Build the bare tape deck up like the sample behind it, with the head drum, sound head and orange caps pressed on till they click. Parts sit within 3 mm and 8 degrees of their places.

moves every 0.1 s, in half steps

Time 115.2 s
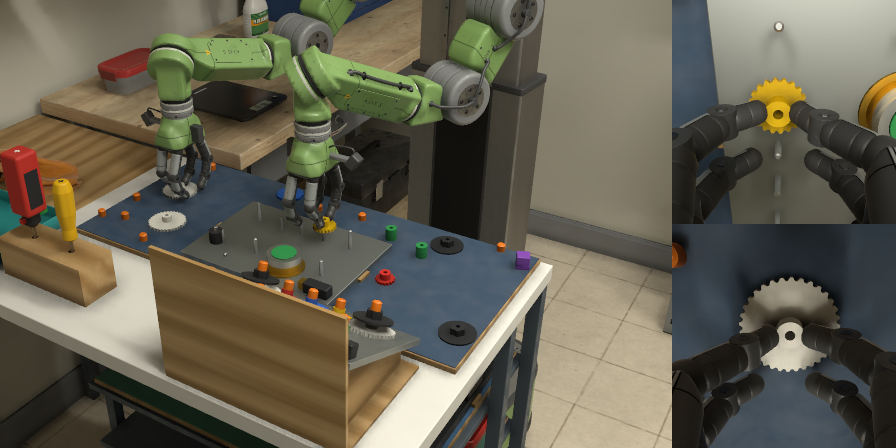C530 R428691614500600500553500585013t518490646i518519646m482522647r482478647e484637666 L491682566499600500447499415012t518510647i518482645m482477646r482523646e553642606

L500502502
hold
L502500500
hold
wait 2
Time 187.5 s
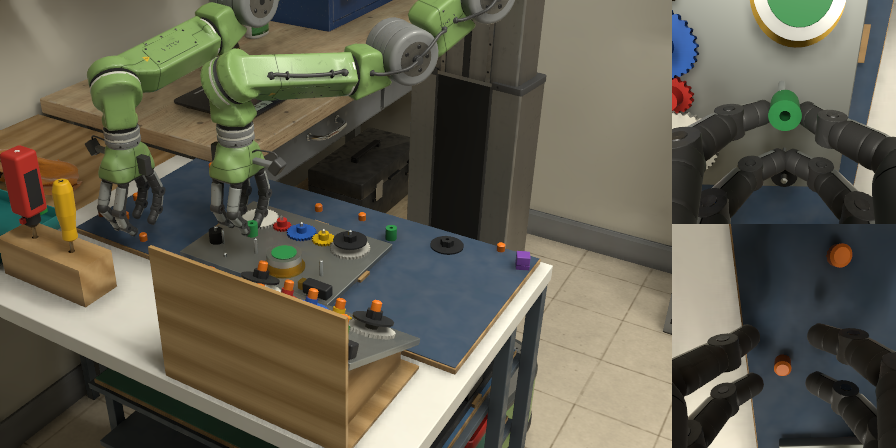C530 R412687575500600500554500584030t519477647i518523646m482523646r482477647e460605632 L460680558500600499448499415013t518514646i518486646m482496646r482507646e529619596

hold
hold
L506498501
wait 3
L504500501
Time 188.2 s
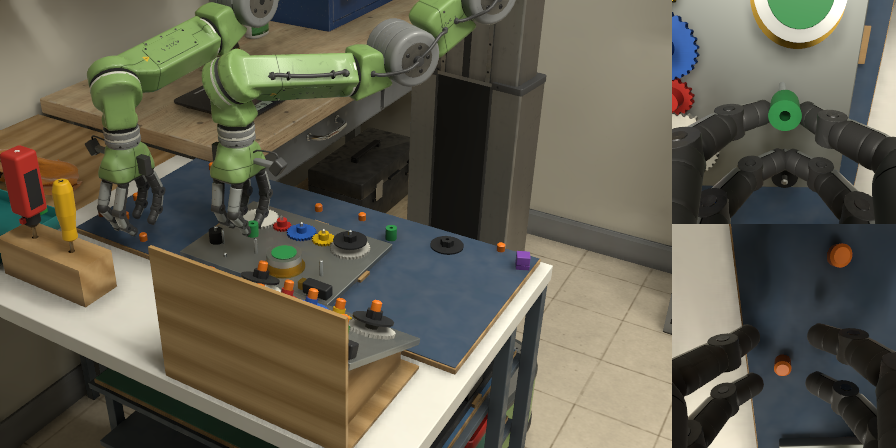C530 R412687574500600500554500584030t519477647i518523646m482523646r482477647e460605632 L461680558499600499447499415013t518514646i518486646m482496646r482507646e529619596

L506502501
L508502501
L508502501
L508502501
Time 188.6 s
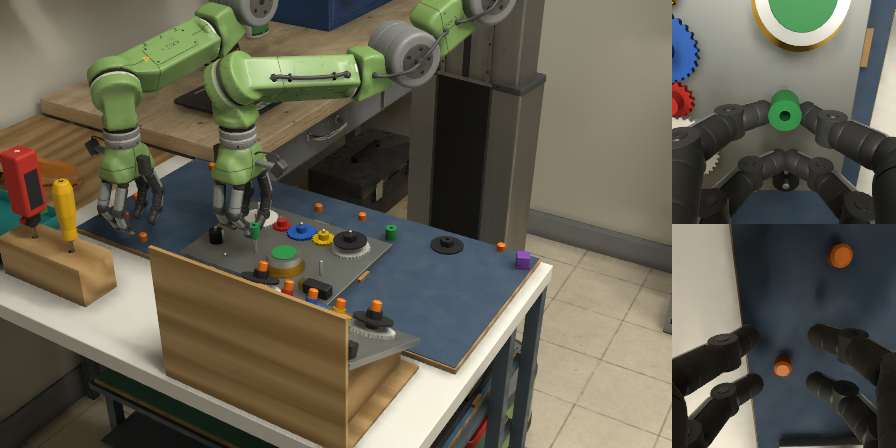C530 R412687574500600500554500584030t519477647i518523646m482523646r482477647e460605632 L461681558499600499447499415013t518514646i518486646m482496646r482507646e530620596

hold
L506500501
hold
hold
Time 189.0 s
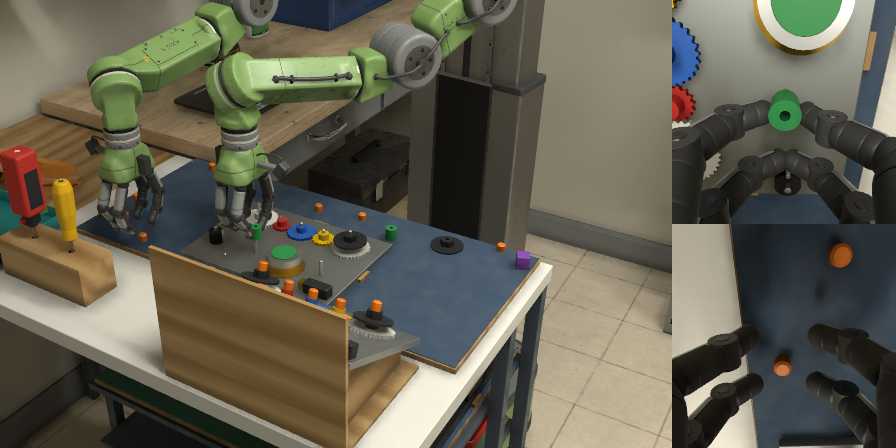C530 R412687574500600500554500584030t519477647i518523646m482523646r482477647e460605632 L462681558499600499447499415013t518514646i518486646m482496646r482507646e530621596

hold
L502498502
hold
L502500502
hold
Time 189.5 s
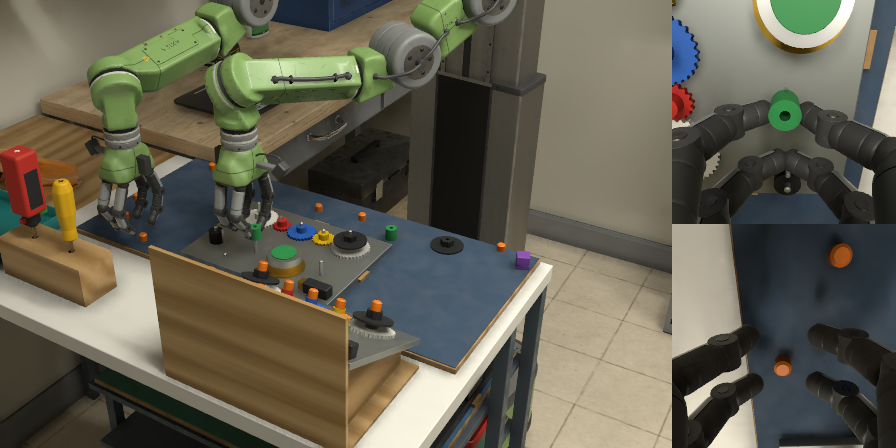C530 R412687575500600500554500584030t519477647i518523646m482523646r482477647e460605632 L462682558500600499448499415013t518514646i518486646m482496646r482507646e530620596

L502500500
L504502501
L504504501
L504506501
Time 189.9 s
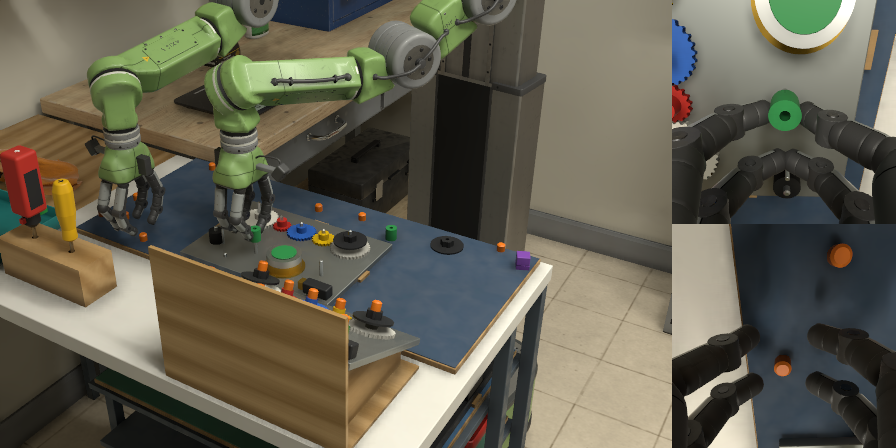C530 R412687574500600500554500584030t519477647i518523646m482523646r482477647e460605632 L462683558500600499447499415013t518514646i518486646m482496646r482507646e530620596

L504506501
L504508501
L502506500
L502504502
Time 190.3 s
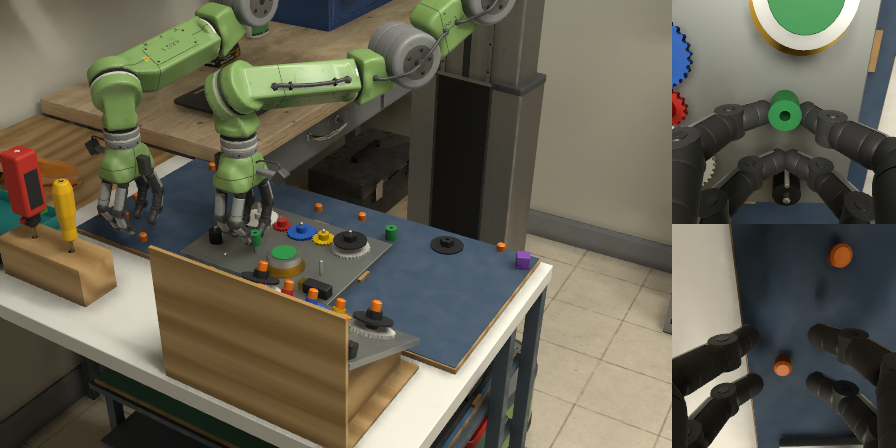C530 R412687574500600500554500584030t519477647i518523646m482523646r482477647e460605632 L461685558500600499448499415013t518514646i518486646m482496646r482507646e530620596

L504504503
L504506503
L502508500
L502506500
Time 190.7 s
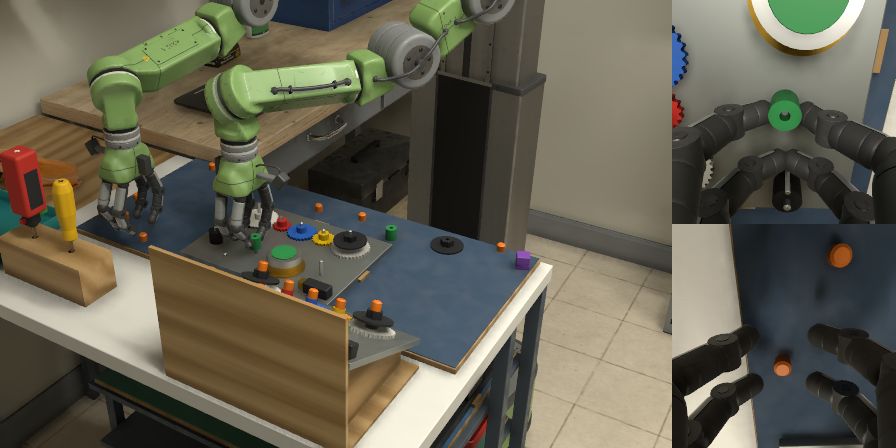C530 R412687575500600500554500584030t519477647i518523646m482523646r482477647e460605632 L461686558500600499447499415013t518514646i518486646m482496646r482507646e530620596

L504504501
L504506501
L504508503
L504506503
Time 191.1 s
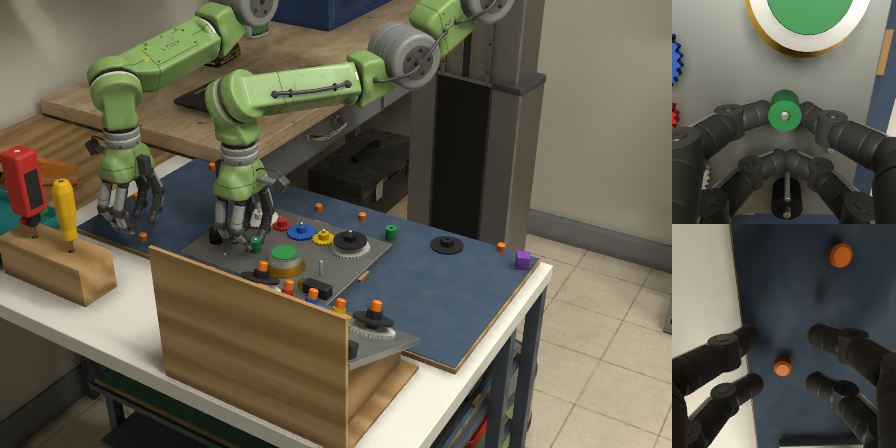C530 R412687574500600500554500584030t519477647i518523646m482523646r482477647e460605632 L461688558500600499448499415013t518514646i518486646m482496646r482507646e530620596

L504504501
L504502501
L504502501
L504502503
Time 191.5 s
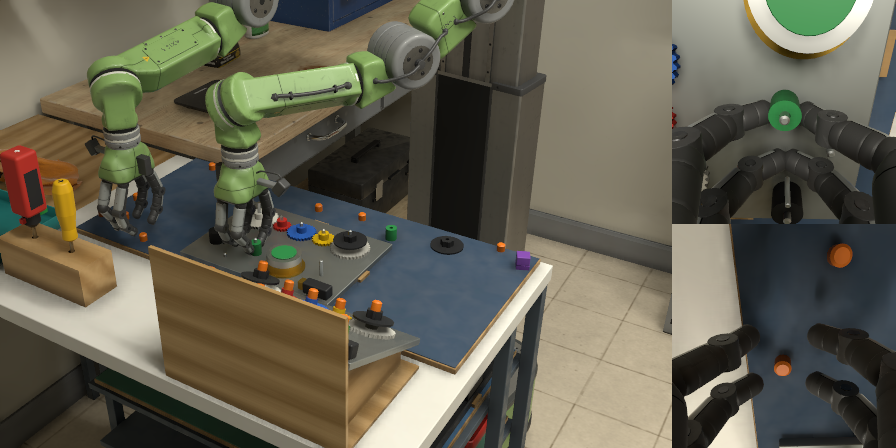C530 R412687575500600500554500584030t519477647i518523646m482523646r482477647e460605632 L461689558500600499447499415013t518514646i518486646m482496646r482507646e530621596

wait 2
Lt500489496i500517493m500516492r500484492
Lt500496499i500506498m500506498r500494498
Lt500501500i500499500m500499500r500501500
Lt500501500r500501500
Lt500502499i500498500m500499499r500502499
L504500501t500502500i500498500m500498500
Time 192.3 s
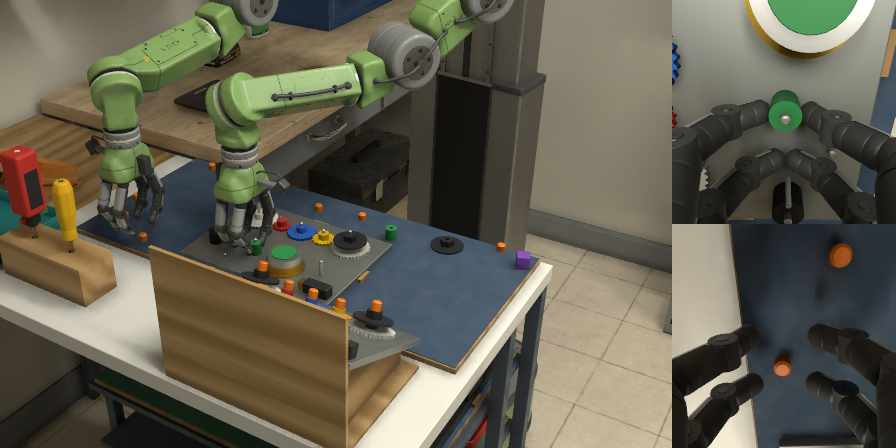C530 R412687575500600500554500584030t519477647i518523646m482523646r482477647e460605632 L462689558500600499447499415018t518517646i518483646m482494646r482509646e530621596

Lt500506500i500494500m500493500r500507500
Lt500511500i500489500m500482500r500516500
Lt500509500i500491500m500482500r500515501
Lt500504500i500495500
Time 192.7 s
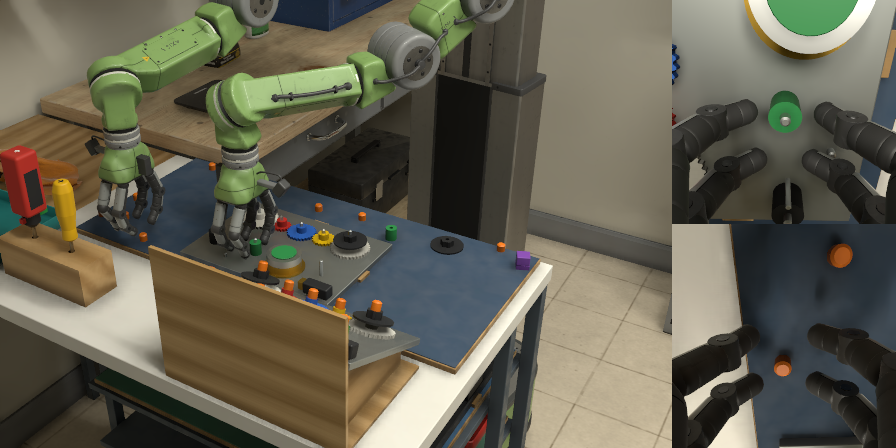C530 R412687574500600500554500584030t519477647i518523646m482523646r482477647e460605632 L462690558500600499447499415036t518526646i518475646m482481646r482521646e530621596

Lt500499500i500499500
Lr500502500
hold
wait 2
L504490503
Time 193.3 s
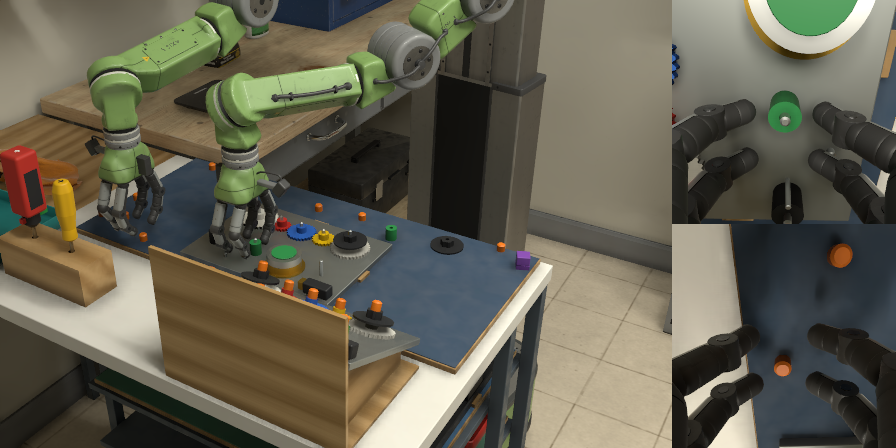C530 R412687574500600500554500584030t519477647i518523646m482523646r482477647e460605632 L462690558500600499447499415036t518526646i518474646m482474646r482526646e530621596

R506498503 L504482503
R506502503e495490495 L502470502
R505502505 L504458499
R505504505 L520452499
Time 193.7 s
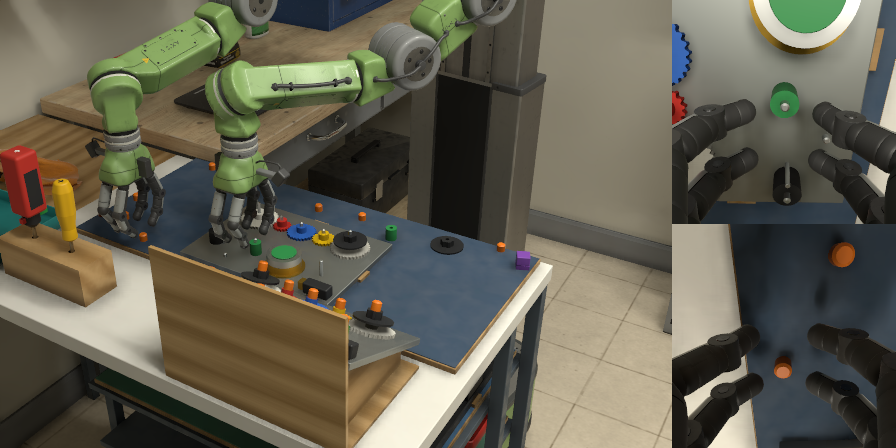C530 R412688574500600500554500584030t519477647i518523646m482523646r482477647e460604631 L462684558499600499447499415036t518526646i518474646m482474646r482526646e530621596

R505502505 L540458503500498500500
R505502505 L562476504500496500500
R507504505 L579492503502494498500
R507502505e493476491 L587498502502494498500
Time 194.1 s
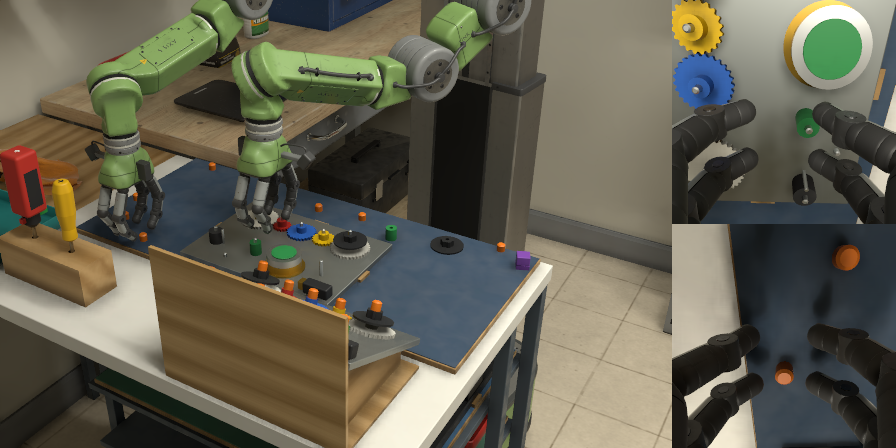C530 R412690574500600500554500584030t519477647i518523646m482523646r482477647e459600630 L473678559499600499450498413036t518526646i518474646m482474646r482526646e540628599

R507504505e493474491 L591498501500494498500
R505502505e497488495 L591502503500494498500
R505502505498498502500e504506503 L589502503500494498500
L588502504500494498500
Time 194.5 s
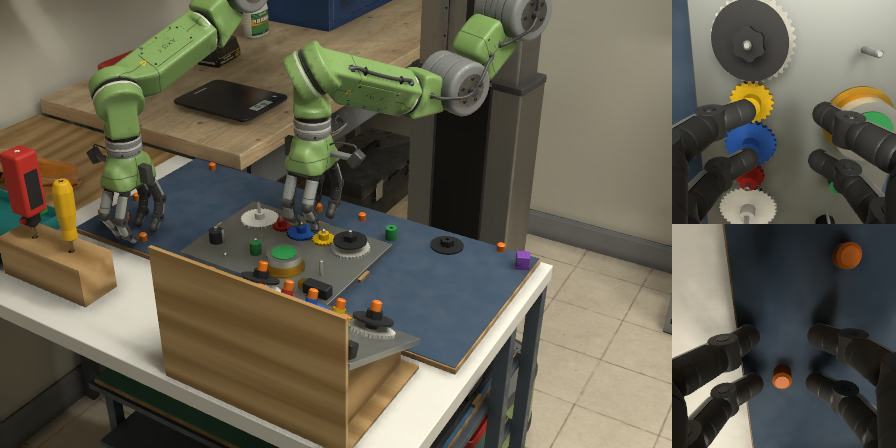C530 R412692575500600500553500585030t519477647i518523646m482523646r482477647e458598629 L493678559498600499454498411036t518526646i518474646m482474646r482526646e554636604

L583502504
L552502503503498496500
hold
hold
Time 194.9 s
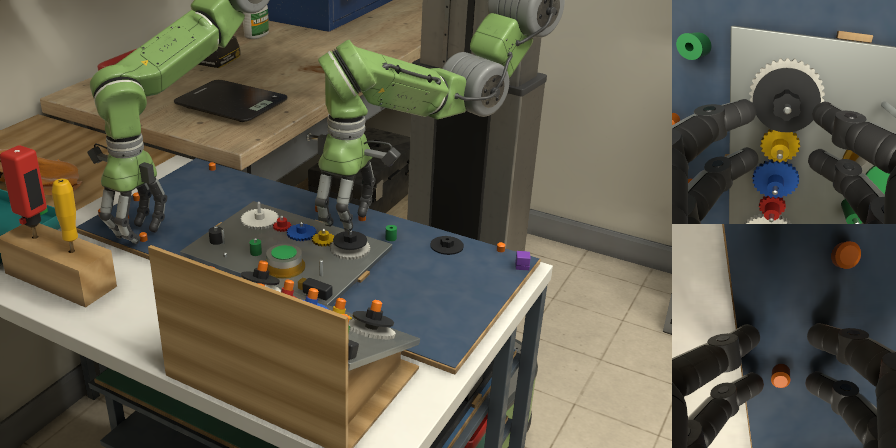C530 R412691575500600499553501585030t519477647i518523646m482523646r482477647e458598629 L504678560499600499456499410036t518526646i518474646m482474646r482526646e562638607

hold
hold
hold
hold
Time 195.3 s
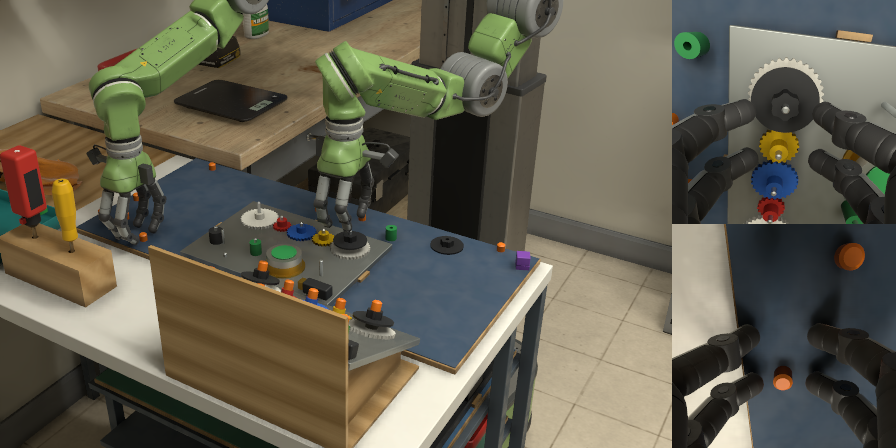C530 R412692574500600499553501585030t519477647i518523646m482523646r482477647e458598629 L504678560500600500456499410036t518526646i518474646m482474646r482526646e561638607

R507496505
L502498502
hold
hold
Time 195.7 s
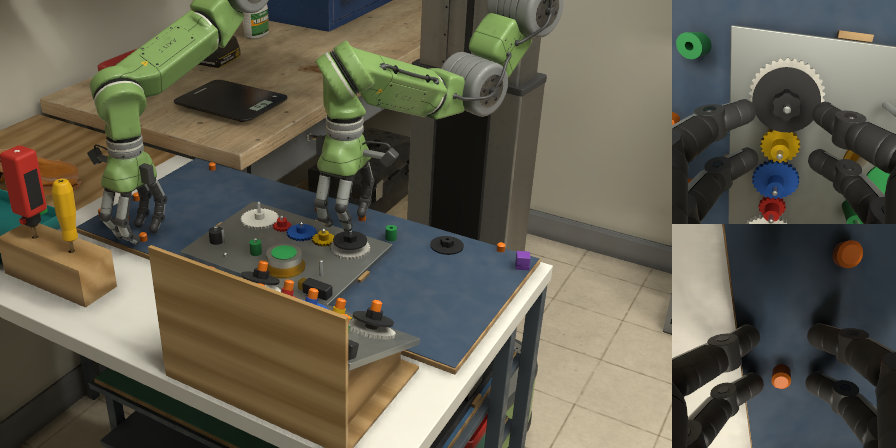C530 R412692574500600499553501585030t519477647i518523646m482523646r482477647e458598629 L504678560500600500456499410036t518526646i518474646m482474646r482526646e561638607

hold
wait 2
Re498496498
Re497492495
Re497490495
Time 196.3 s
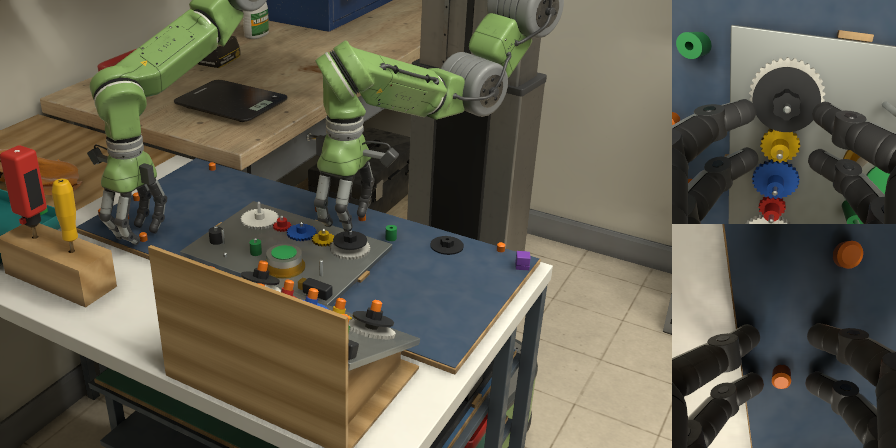C530 R412692575500600499553501585030t519477647i518523646m482523646r482477647e458596628 L504678560500600500456499410036t518526646i518474646m482474646r482526646e561638607

Re497492495 Le496506497
Re497492495 Le497508495
Re497492495 Le497506495
Re497496495 Le496504497
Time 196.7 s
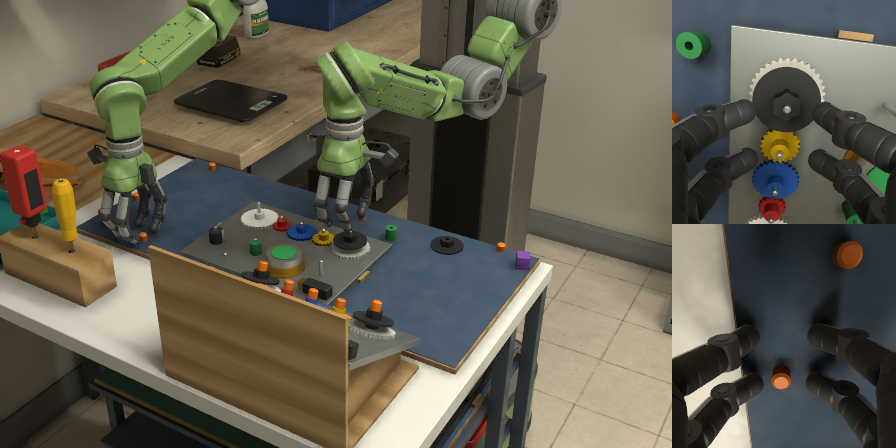C530 R412692575500600499553501585030t519477647i518523646m482523646r482477647e457593627 L504678560500600500456499410036t518526646i518474646m482474646r482526646e561639607

Re496496497 Le496504497
Re498498498 Le496504497
Re498500498 Le497504495
Re498500498 Le496504497
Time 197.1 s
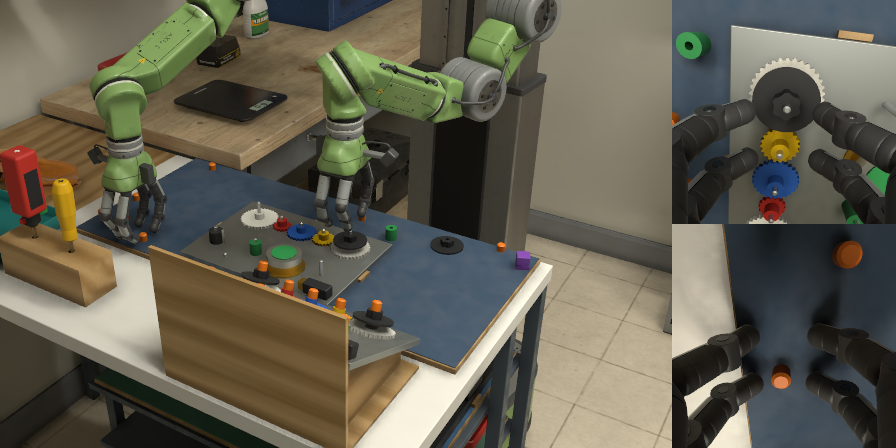C530 R412691575500600499553501585030t519477647i518523646m482523646r482477647e456591627 L504678560500600500456499410036t518526646i518474646m482474646r482526646e561640606

Re498500498 Le496504497
R503496505e498500498 Le496504497
hold
Re500506500 Le496500497
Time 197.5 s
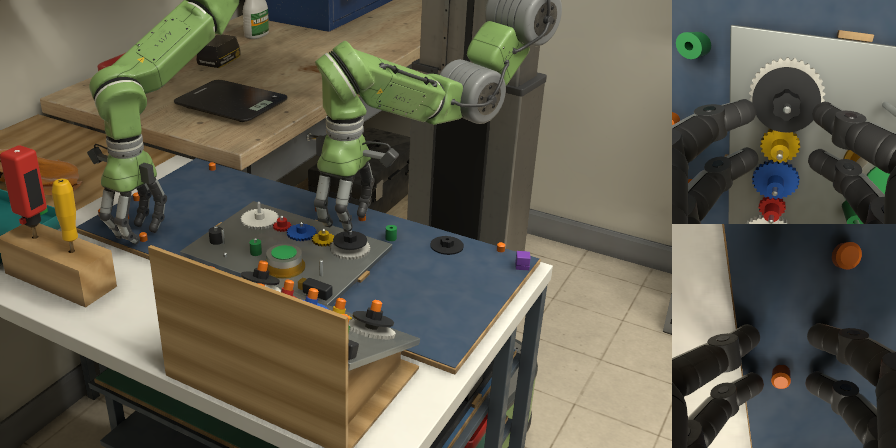C530 R412691575500600499553501585030t519477647i518523646m482523646r482477647e455590626 L504678560500600500456499410036t518526646i518474646m482474646r482526646e560641606

hold
Re500508500 Le496502497
Re498504498
hold
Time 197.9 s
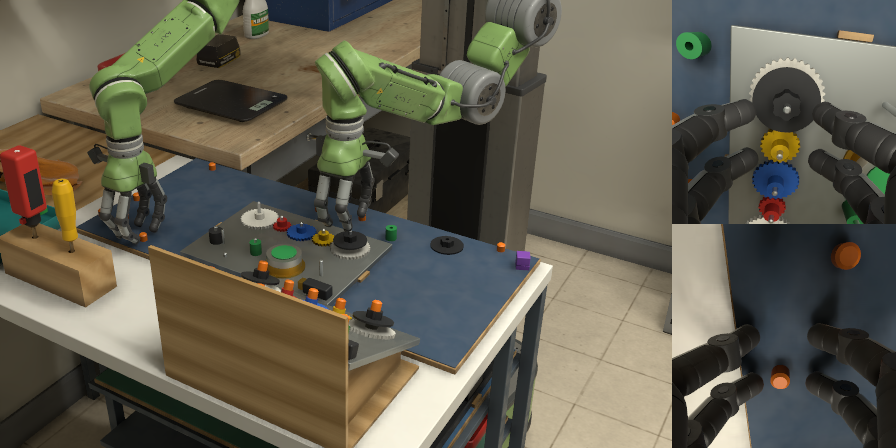C530 R412691575500600499553501585030t519477647i518523646m482523646r482477647e455589626 L504678560500600500456499410036t518526646i518474646m482474646r482526646e560642606

L502498502
hold
hold
hold
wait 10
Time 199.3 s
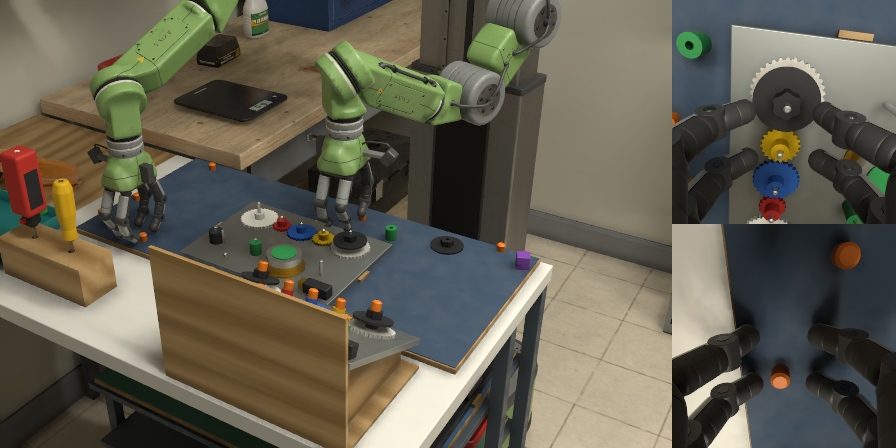C530 R412691575500600499553501585030t519477647i518523646m482523646r482477647e455589626 L504678560500600500456499410036t518526646i518474646m482474646r482526646e560642606

R504498503 L516498503
L532498503500498500500
R504498503e504508503 L552500503500496500500e536494518
R502498500 L570500504500496500500
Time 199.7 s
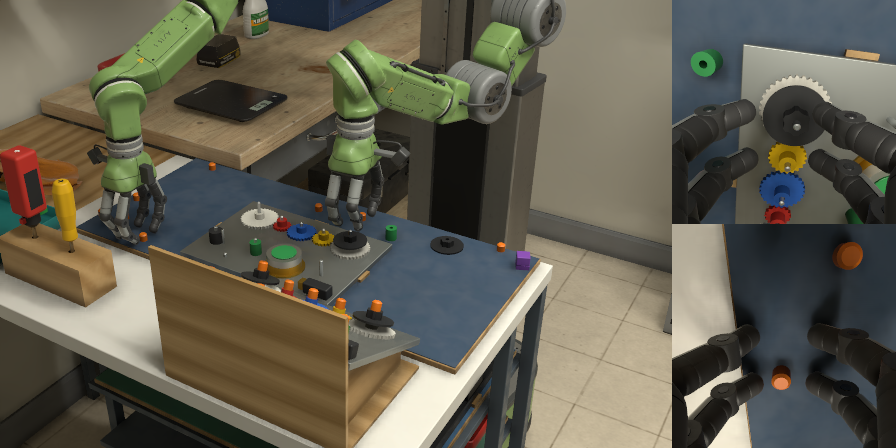C530 R412692575500600499553501585030t519477647i518523646m482523646r482477647e455589626 L508678560499600499457499410036t518526646i518474646m482474646r482526646e565641608

L580500507500496500500e552492531
R502498502500502500500e507536507 L584500506500496500500e553486535
R502500502e505532507 L586502506500494500500
Re503528505 L586504506500494498500e544492538
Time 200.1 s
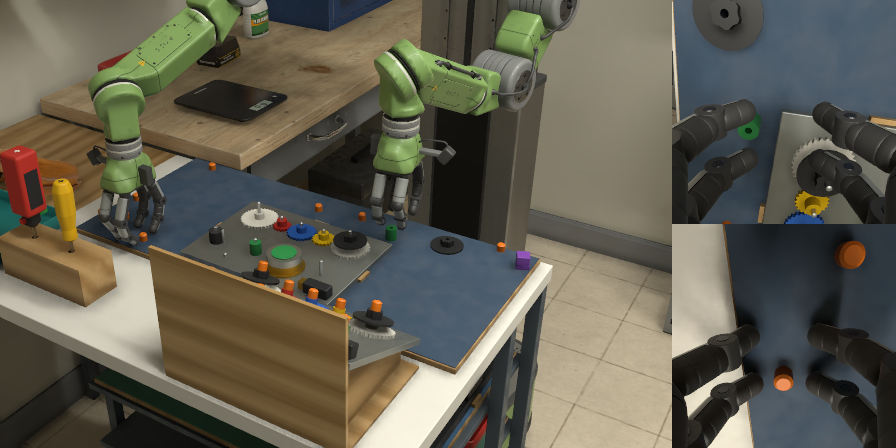C530 R412692574500600500554500584030t519477647i518523646m482523646r482477647e456595627 L526678561499600499460499409036t518526646i518474646m482474646r482526646e577640617

R502496502500500500500e502516502 L582508505500496498500
Re502512502 L580518505500496498500
Re500506500 L572530504498496498500
R504498503 L562536502498496498500
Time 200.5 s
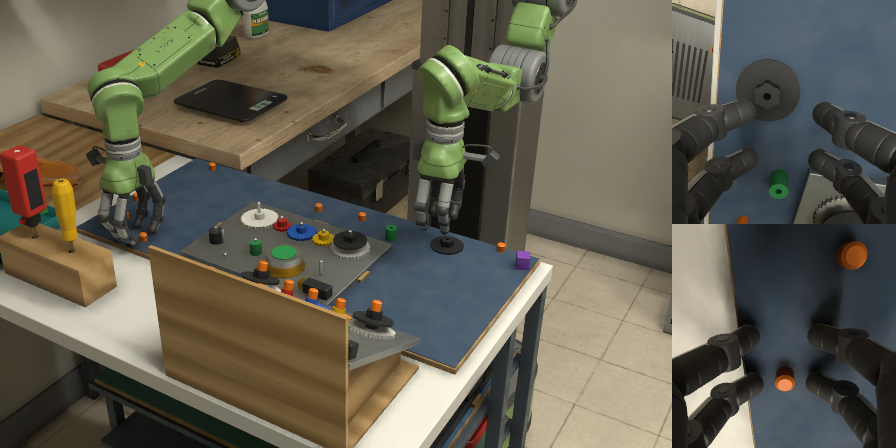C530 R412692574500600500554500584030t519477647i518523646m482523646r482477647e457597627 L545682562499600499463499407036t518526646i518474646m482474646r482526646e585641626

L546532504500496498500
L530522503
L516512503
hold
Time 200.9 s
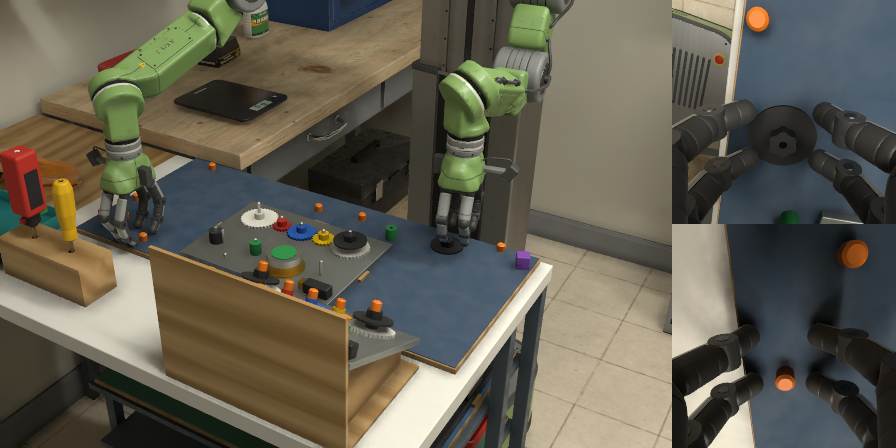C530 R412692574500600500554500584030t519477647i518523646m482523646r482477647e457597627 L552687562499600499465499406036t518526646i518474646m482474646r482526646e587643630

hold
hold
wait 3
L500500500
hold
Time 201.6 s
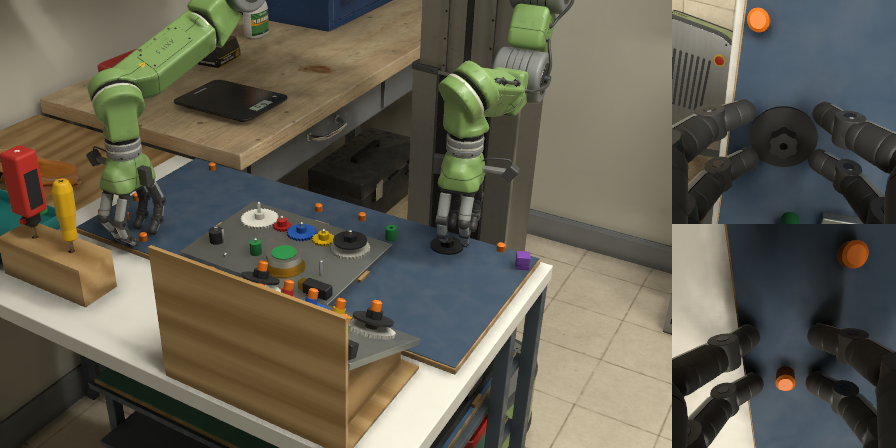C530 R412692574500600500554500584030t519477647i518523646m482523646r482477647e457597627 L552687562500600499465499406036t518526646i518474646m482474646r482526646e587643630

hold
hold
Rm500494500r500505501
Rm500493499r500508499
Rm500492499r500509498
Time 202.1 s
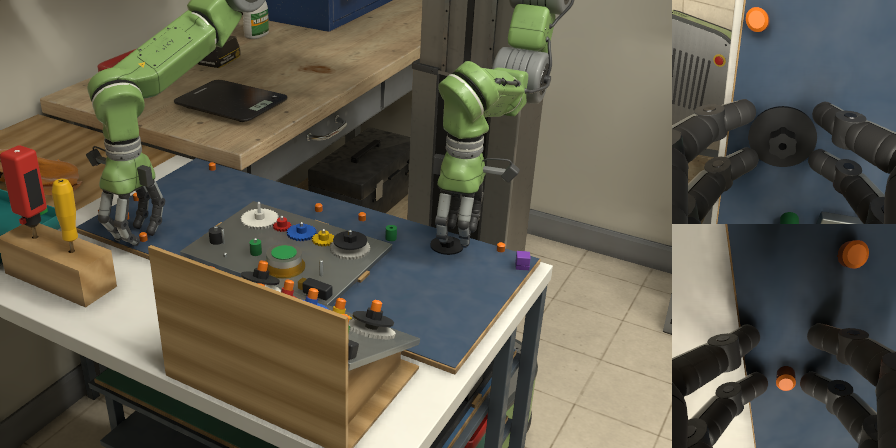C530 R412692574500600500554500584030t519477647i518523646m482518646r482482647e457597627 L552687562500600499465499406036t518526646i518474646m482474646r482526646e587643629

Rm500492498r500507497
Rm500493498
Rm500493498
Rm500492498r500502500
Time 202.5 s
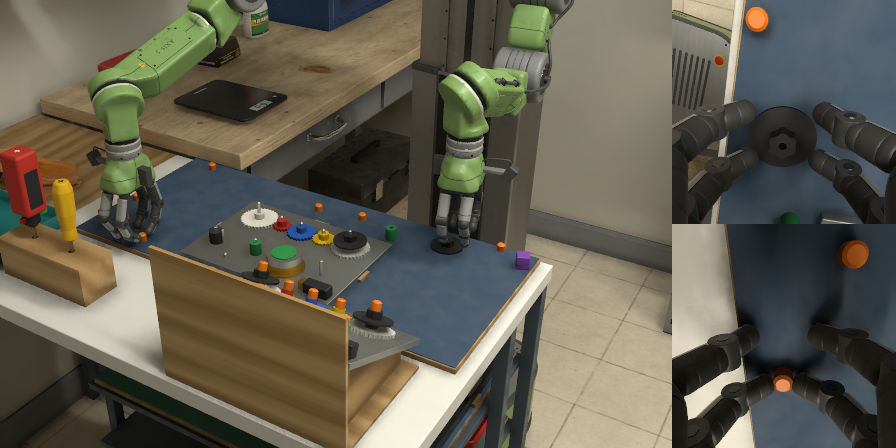C530 R412692574500600500554500584030t519477647i518523646m482512645r482485645e457597627 L552687562500600499465499406036t518526646i518474646m482474646r482526646e587643629

Rm500493498
Rr500504499
Rm500496498r500505498
hold
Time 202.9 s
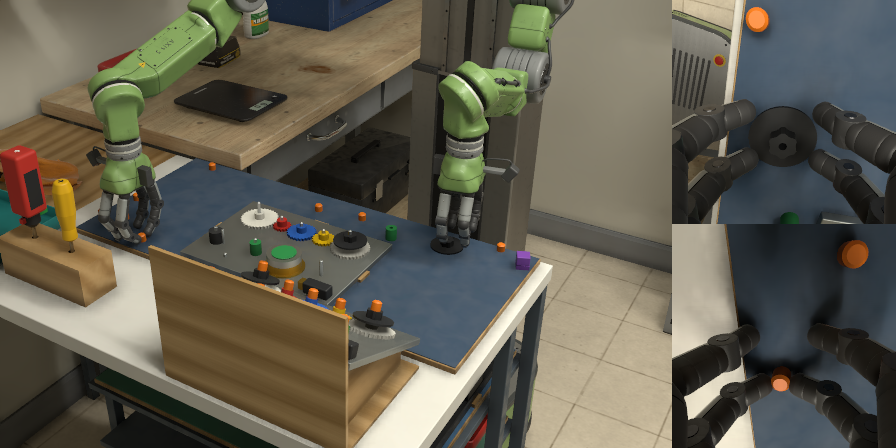C530 R412692574500600500554500584030t519477647i518523646m482510645r482484646e457597627 L552687562500600499465499406036t518526646i518474646m482474646r482526646e587643629

hold
Rm500504499r500500499
Rr500496499
Rm500504499
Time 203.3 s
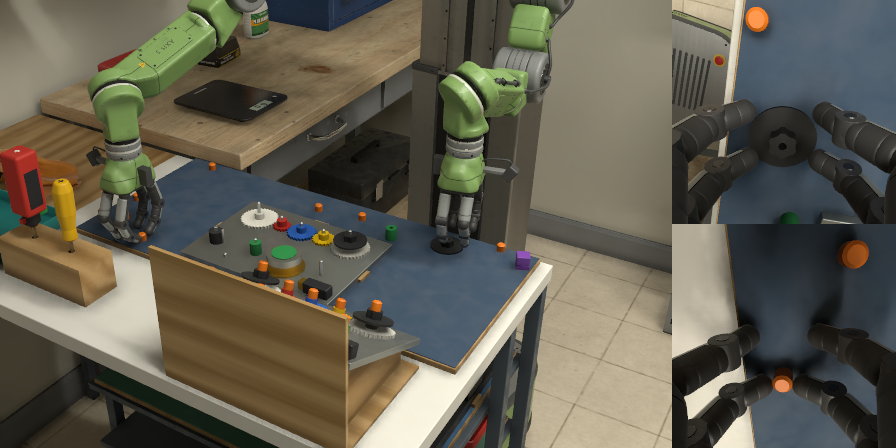C530 R412692574500600500554500584030t519477647i518523646m482514644r482483645e457597627 L552687562500600499465499406036t518526646i518474646m482474646r482526646e587643629

Rm500504500r500495501
Rm500506502r500498502
hold
Rm500502502
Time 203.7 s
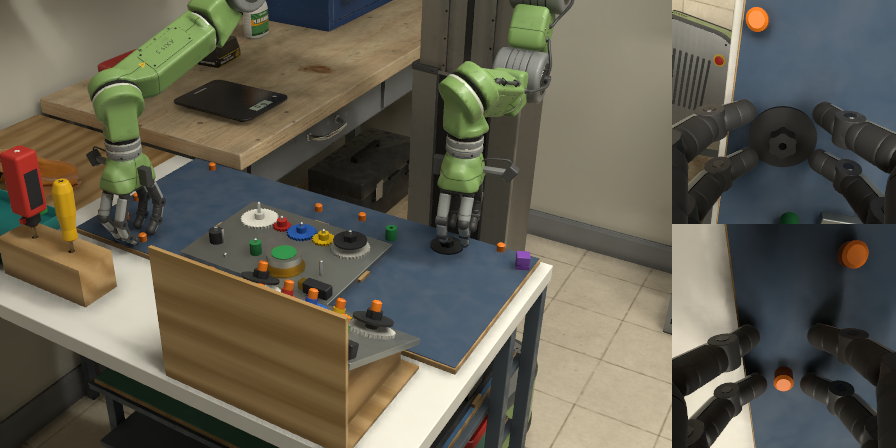C530 R412692574500600500554500584030t519477647i518523646m482520646r482480646e457597627 L552687562500600499465499406036t518526646i518474646m482474646r482526646e587643629

Rm500501501
Rm500500501
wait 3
R502500502
hold
R503500505
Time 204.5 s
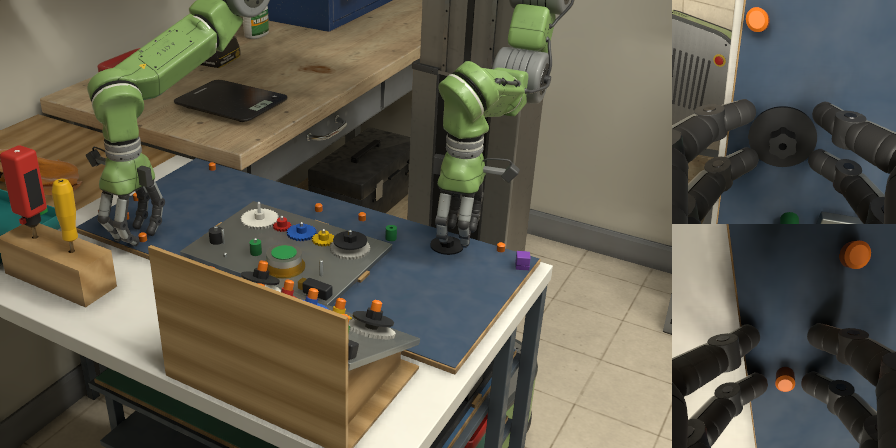C530 R412692574500600499554500584030t519477647i518523646m482520646r482480646e457600628 L552687562500600499465499406036t518526646i518474646m482474646r482526646e587643629

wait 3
Rm500500501
hold
hold
R503502505m500496501r500504501e504516503
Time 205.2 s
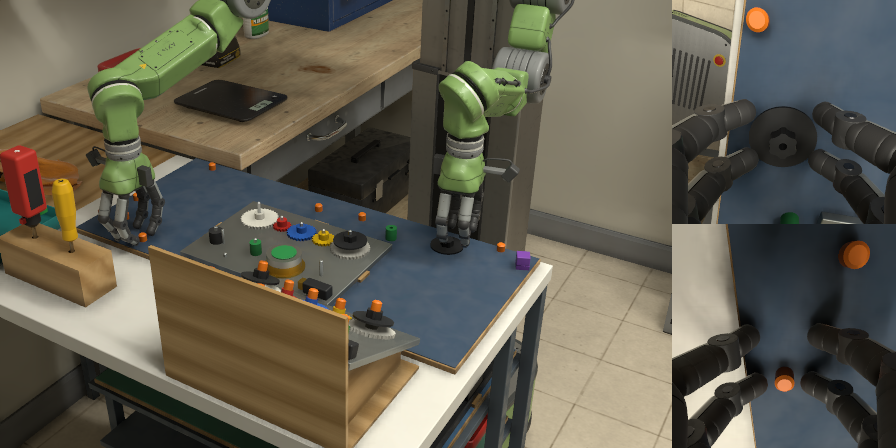C530 R412692574500600499554500584030t519477647i518523646m482519647r482480646e457600628 L552687562500600499465499406036t518526646i518474646m482474646r482526646e587643629

hold
Rr500505501
Rr500505499
Rm500498500
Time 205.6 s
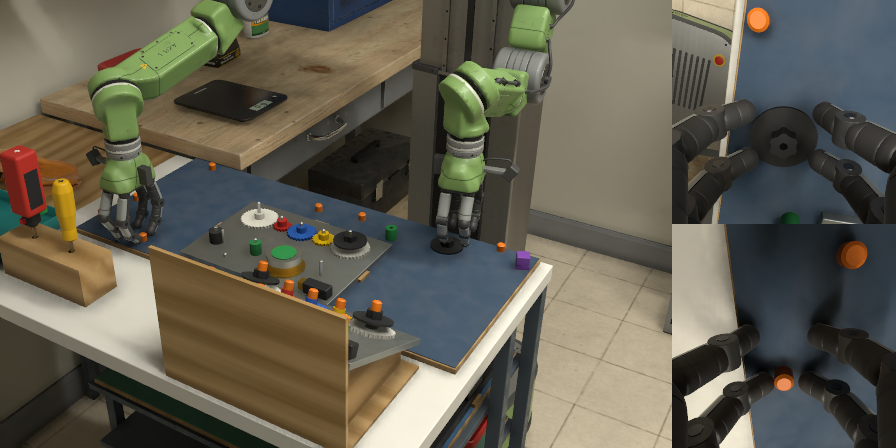C530 R412692574500600500554500584030t519477647i518523646m482518648r482485647e458602629 L552687563500600499465499406036t518526646i518474646m482474646r482526646e587643629

hold
Rr500501500
hold
hold
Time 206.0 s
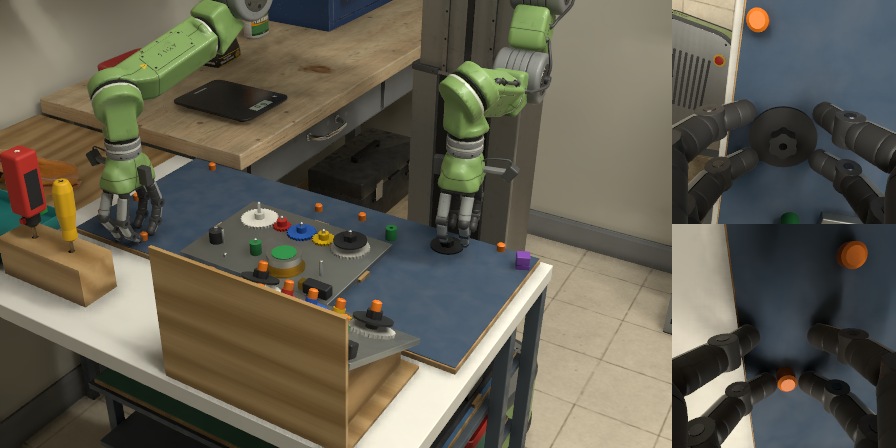C530 R412692574501600500554500584030t519477647i518523646m482518648r482487647e458602629 L552687562500600499465499406036t518526646i518474646m482474646r482526646e587643629

R502500502t500504500i500497500m500501499r500494500
Ri500496500
Rm500502499
hold
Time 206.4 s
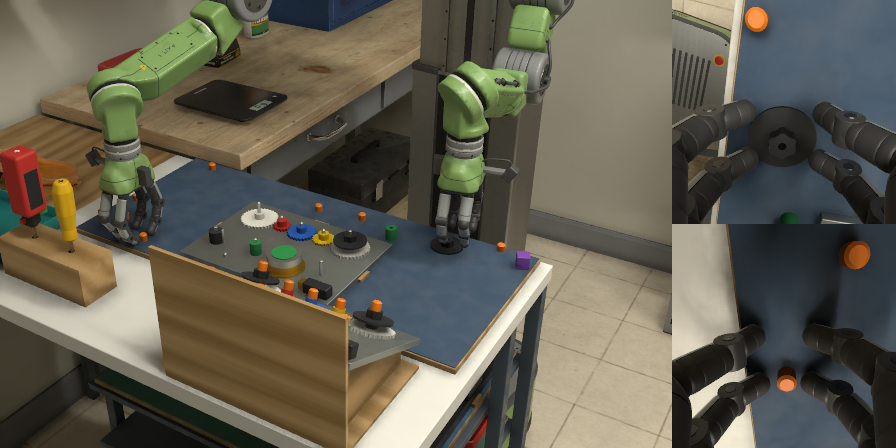C530 R412692574501600500554500584023t519481647i518520646m482519647r482482647e458602629 L552687562500600499465499406036t518526646i518474646m482474646r482526646e587643629

hold
hold
Rt500505500i500496500m500495500r500505500e505518505
R503498507e509530510
Rt500506500i500496500m500495500r500505500
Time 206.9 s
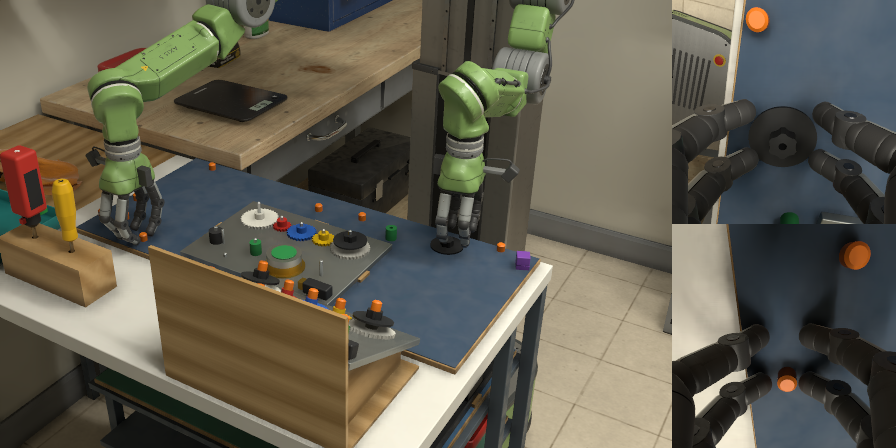C530 R412692574500600500554500584016t519485647i518517646m482517647r482484647e459605630 L552687562500600499465499406036t518526646i518474646m482474646r482526646e587643629

Rt500506500i500496500m500495500r500505500
Rt500506500i500496500m500495500r500505500
Rt500506500i500496501m500499500r500501500
Rt500506499i500496500
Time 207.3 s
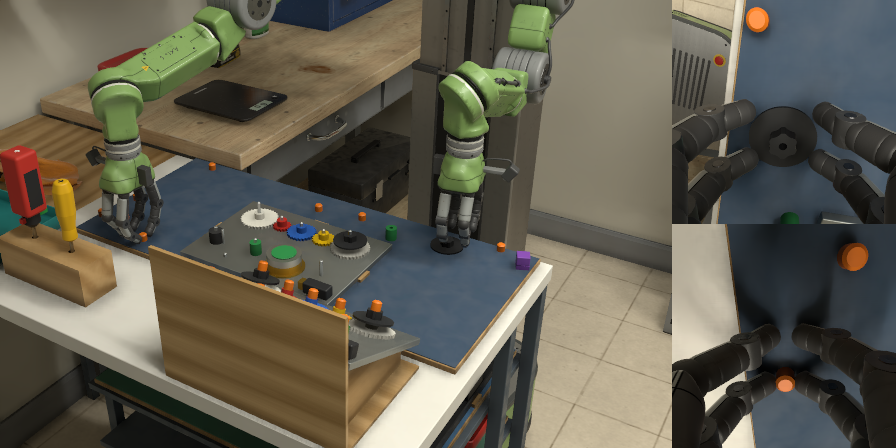C530 R412692574500600500554500584005t519491647i518513647m482514647r482487647e459606630 L552687562500600499465499406036t518526646i518474646m482474646r482526646e587643629

Rt500505500i500495500r500500499
Rt500503500i500494500
Ri500495500
Ri500498499m500498499r500502499
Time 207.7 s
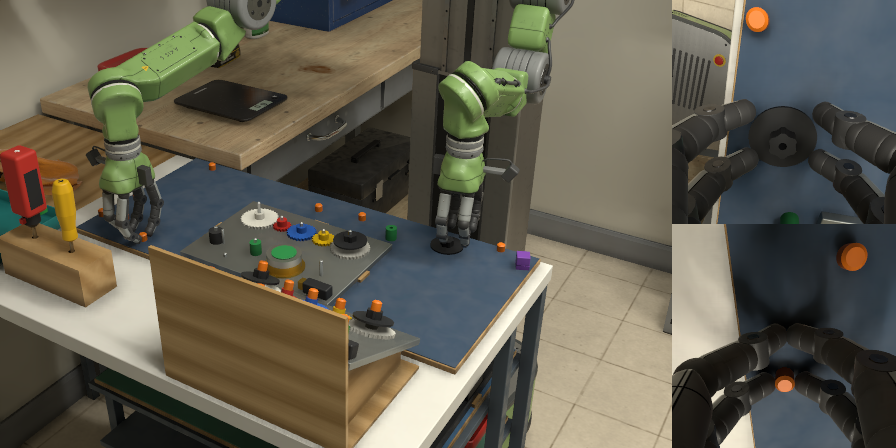C530 R412692574500600500554500584000t519495647i518509647m482514647r482486647e459606630 L552687562500600499465499406036t518526646i518474646m482474646r482526646e587643629

R504500503t500507496i500490495m500490496r500510496
Rt500513493i500482491m500481492r500518492
Rt500516491i500477488m500477489r500523489
Ri500478488
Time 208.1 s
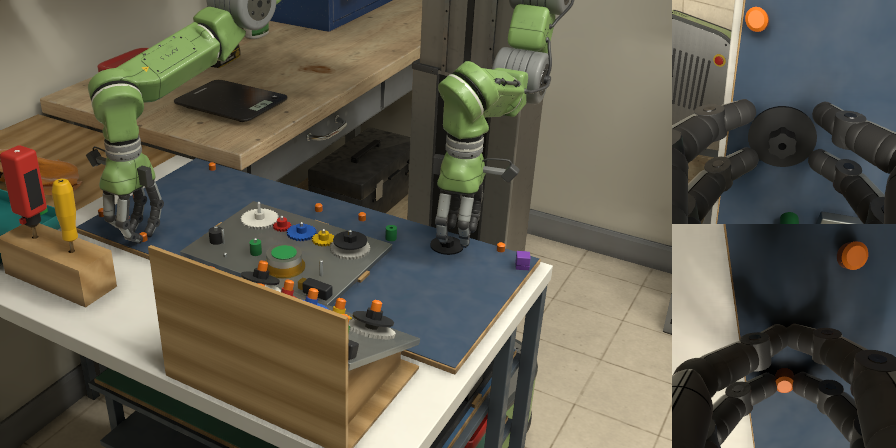C530 R412692574500600500554500584000t519497646i518508646m482512646r482488646e459606630 L552687562500600499465499406036t518526646i518474646m482474646r482526646e587643629

hold
Rt500499498i500499498
Rt500495498i500504499m500486494r500514494
Rt500494499
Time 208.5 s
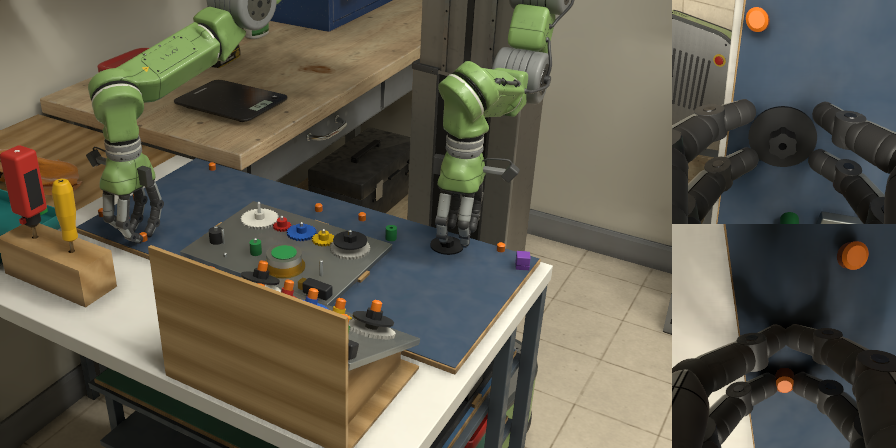C530 R412692574500600500554500584000t519495645i518508645m482512646r482488646e459606630 L552687562500600499465499406036t518526646i518474646m482474646r482526646e587643629

Rt500491501i500505500
Rt500489502i500506501
Rt500489502i500507501
Ri500507501m500491497r500509497
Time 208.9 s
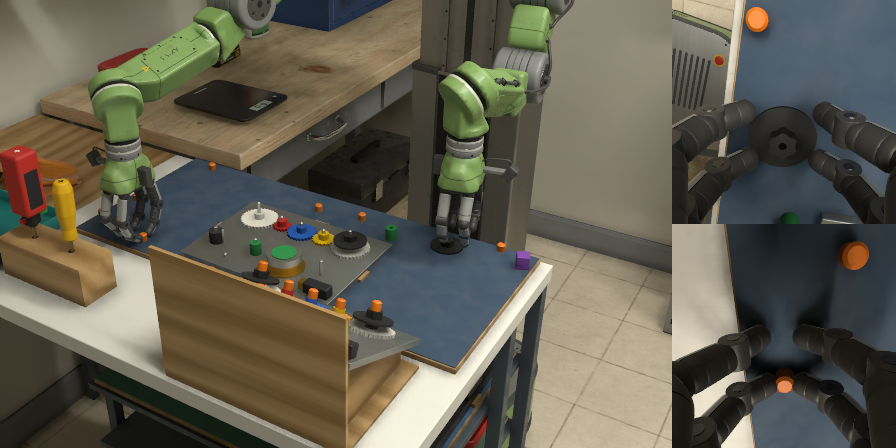C530 R412692574500600500554500584016t519483646i518515646m482512646r482488646e459606630 L552687562500600499465499406036t518526646i518474646m482474646r482526646e587643629

hold
hold
hold
R503490505
